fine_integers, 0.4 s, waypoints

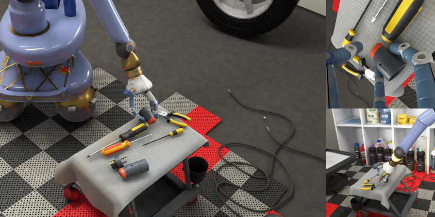R 485 478 377, 44 35 -83, -65 -51 -56, 49, tips 0 -41 146, 25 11 149, -26 11 150. Camera 1536 382 1346, -74 10 -66, 7 99 8
48531,47826,37741,-23248,11297,-3454,4863,0,-4086,14629,2536,1128,14939,-2590,1149,14971

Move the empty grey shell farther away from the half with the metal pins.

48531,47850,37060,-23235,11290,-3477,4252,0,-4676,14627,2444,1328,14788,-2500,1370,14826
